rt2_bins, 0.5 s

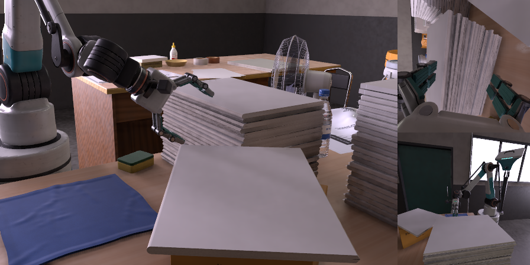R 336 -493 1105, 81 -11 -57, -57 8 -82, 120. Camera -155 -1289 1362, 51 81 -30, 85 -53 1

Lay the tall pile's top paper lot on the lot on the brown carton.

0 173 175 138 132 155 152 0
